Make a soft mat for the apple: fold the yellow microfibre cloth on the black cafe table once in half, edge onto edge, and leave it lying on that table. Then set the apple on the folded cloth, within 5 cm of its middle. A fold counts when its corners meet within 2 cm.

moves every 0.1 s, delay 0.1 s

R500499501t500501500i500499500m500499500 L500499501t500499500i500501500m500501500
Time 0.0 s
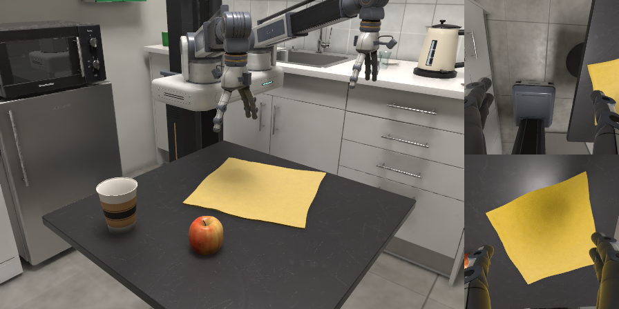C523 R501580496500600500565500576126t500425646i512574647m488574647e497525520 L603563548500600499436500423126t500575645i512426647m488426647e592510570

R501501496500505500500t500509500i500491500m500491500 L491504495500505500500t500491500i500509500m500509500
R502505488500512500500t500512500i500488500m500488500 L478513487500512500500t500488500i500512500m500512500
R502508482500517499500t500511500i500489500m500489500 L469518481500517499500t500489500i500511500m500511500
R502509480499519499500t500508499i500490499m500490499 L466519480500519499500t500492500i500511500m500511500
R503509480499519499500t500507500i500489500m500489500 L465520481500519499500t500493500i500511500m500511500
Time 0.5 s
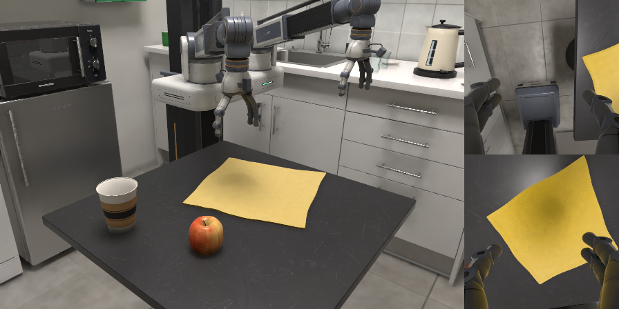C523 R502583491500600501578499563107t500437646i512561647m488561647e498526516 L594569542501600500422500437107t500563646i512438647m488438647e585514565

R503509481499519499500t500506500i500489500m500489500 L465520482500519500500t500494500i500511500m500511500
R503509481500519499500t500506500i500488500m500488500 L465520483500519500500t500494500i500511500m500511500
R503509482500518499500t500507500i500489500m500489500 L464519485499518500500t500494500i500511500m500511500
R503510482500518500500t500508500i500489500m500489500 L464519486499518499500t500493500i500511500m500511500
R503510482499519500500t500508500i500488500m500488500 L463519487500519499500t500492500i500511500m500511500
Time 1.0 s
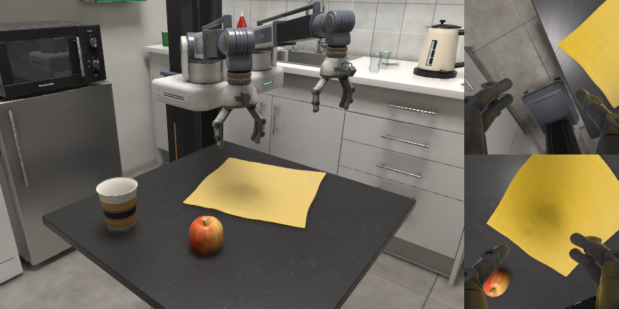C523 R504590479501600500596499529077t500448646i512543647m488543647e499532503 L573582532502600499404502471079t500552646i512456647m488456647e565525556

R503511481499519499500t500509500i500488500m500488500 L463519488500519500500t500491500i500512500m500512500
R502511482500518499500t500509500i500488500m500488500 L462520490500518500500t500491500i500512500m500512500
R502511482500518499500t500509500i500488500m500488500 L462520491500518500500t500491500i500512500m500512500
R502511482499518499500t500510500i500495500m500495500 L462520492500518500500t500491500i500506500m500506500
R502512483499518499500t500512500i500495500m500495500 L462519493500518500500t500489500i500506500m500506500
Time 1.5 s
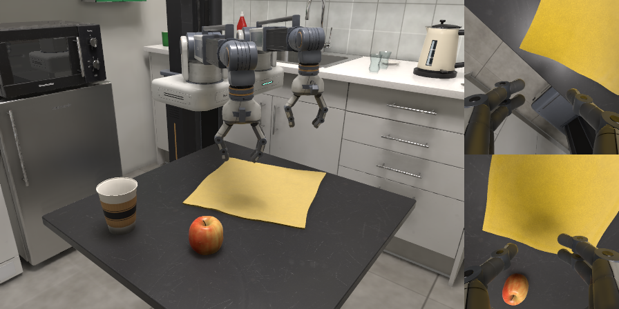C523 R505596469502600499600498498050t500460646i512528647m488528647e500536495 L555592526503600500400503501052t500541646i512471647m488471647e551533551

R502512483500518499500t500512500 L461519494500519499500t500488500
R502513483500519499500t500502499i500496499m500496499 L461519496499519499500t500495500i500502500m500502500
R502514484500519499500t500509498i500491498m500491498 L463521497499519500500t500493498i500507498m500507498
R501517489500514499500t500503499i500498499m500498499 L472523498500514500500t500495500i500501500m500501500
R501521494t500511498i500494499m500494499 L486524499t500492498i500505499m500505499
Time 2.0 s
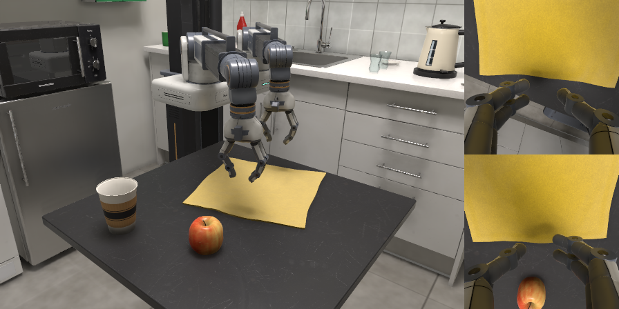C523 R506604459503600499594496465031t500473645i512521646m488521646e501543486 L535604523504600498407504535034t500528645i512478646m488478646e533543549

R500518498t500501501i500504501m500504501 L496518501t500488497i500507498m500507498
R500507501499500500500 Lt500499500i500498500m500498500
L500500501t500503501
hold
hold
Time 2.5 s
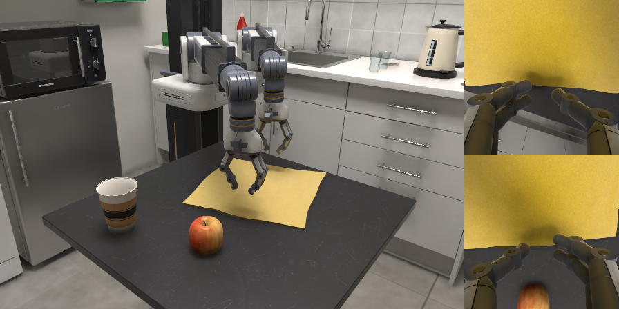C523 R506610458504600498592496462031t500475646i512523646m488523646e501549485 L532610522504600498407504537030t500524645i512477646m488477646e530550548

hold
L500498502
R501496502 L500497502
L500496502
hold
hold
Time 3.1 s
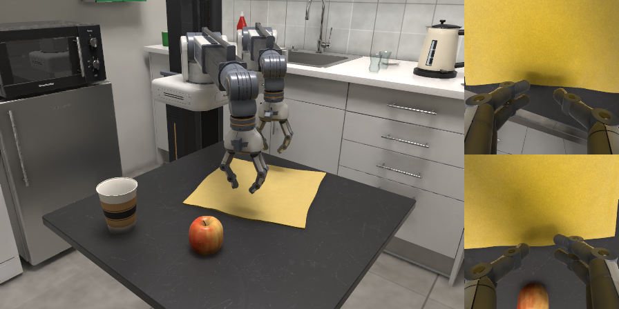C523 R507610459504600498593496462031t500475646i512524647m488524647e501549485 L532610522504600498407504537031t500525645i512476646m488476646e530549549

hold
R500502501 L501503500
R501511499 L502511498500501500500
R502518497 L502518496
R503521497500501500500 L502522495500501500500
R502521497 L502522496
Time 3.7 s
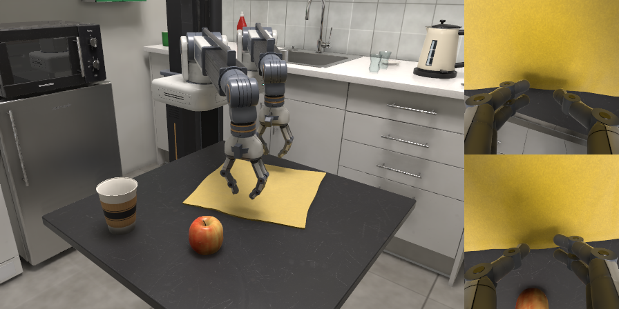C523 R507616457504600498592496462031t500475646i512524647m488524647e502555483 L533616521504600498408504538031t500525645i512476646m488476646e531555547

R502519498 L502519497499501500500
R501515499 L501516499
R501511501 L501511500
R500507501 L500507501
R500504501 L500505501
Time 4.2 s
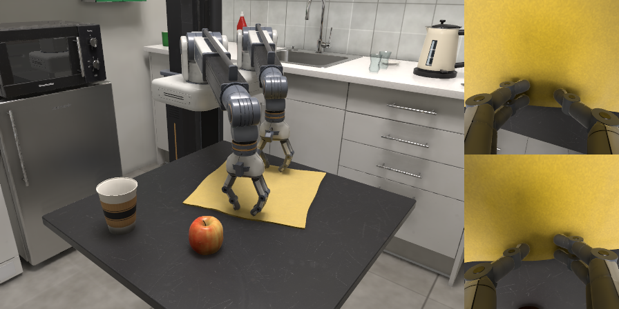C523 R508625456504600498592496462031t500475646i512524647m488524647e502562482 L534625519504600498408504539031t500525645i512476646m488476646e531562546

R500504501
Rt500499500 L501503501t500501501
R501502501
L501502501t500502502i500500501m500500501
Rt500498501
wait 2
Lt500502501
Rt500504500i500495500m500495500 L500502501t500495500i500506500m500506500
hold
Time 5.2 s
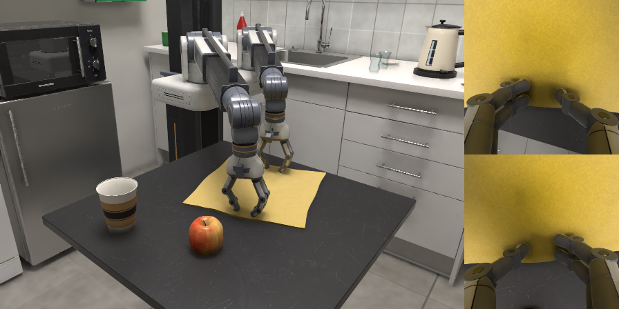C523 R508625456503600498592496462031t500475645i512524646m488524646e502562482 L534625519503600498408504539031t500524646i512476647m488476647e531562546

Lt500494500i500506500m500506500
Rt500504500i500495500m500495500 Lt500495500i500506500m500506500
Ri500495500 Lt500495500i500506500m500506500
Rt500504500i500495500m500496500 Lt500495500i500506500m500506500
Rt500503501i500495500m500496500 Lt500495500i500506499m500506499
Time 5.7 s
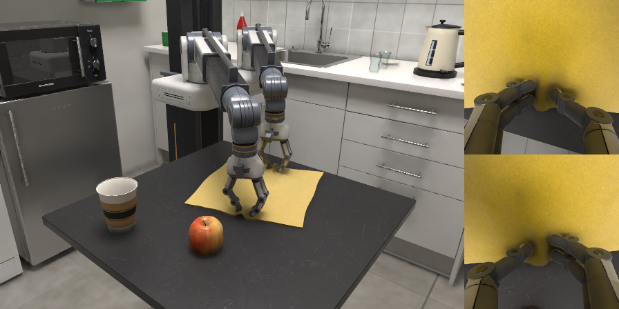C523 R508625456503600498592496462019t500481645i512517647m488517646e502562482 L533625519503600498408504539014t500517645i512485647m488485647e531562546

Rt500503501i500495500m500496500 Lt500495500i500506499m500506499
Rt500504500i500495500m500496500 L501503501t500495500i500506500m500506500
R500503500t500504500i500495500m500496500 Lt500495500
Rt500504500i500495500m500496500 L501502501t500495500i500505500m500505500
R500502501t500504500i500495500m500496500 Lt500501500i500506500m500506500
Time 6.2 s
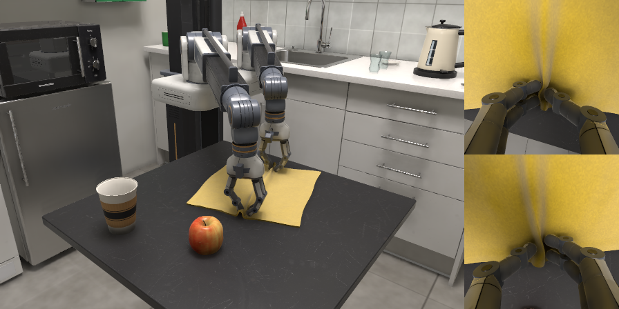C523 R508625456504600498592496462009t500485645i512511647m488512646e502562482 L534625519504600498408504539003t500512646i512491647m488491647e531562546

Rt500504500i500495500m500496500 L500503501i500506499
Rt500504500i500495500m500496500 Li500507499m500507499
Rt500504500i500494500m500496500 Lt500495498i500504498m500504498
Rt500499500m500495500 L499502501t500485494i500509495m500510495
Ri500498499m500495500 Lt500477489i500515492m500515492
Rm500494500 Lt500475487i500518490m500518490
Rt500501500m500494500 L500503501i500517491
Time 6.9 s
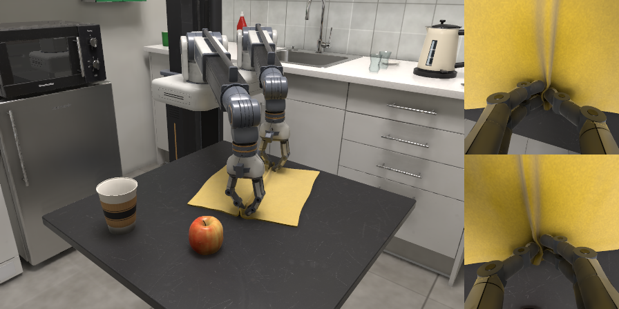C523 R508625456504600498592496462002t500487646i512506647m488506647e502562482 L534625519504600498408504539000t500511646i512496646m488495647e531562546

R499502501t500504499i500496499m500497499
Rt500513495i500489496m500491495 L500502501
Rt500521489i500483492m500484491
Rt500524487i500481490m500482490
hold
hold
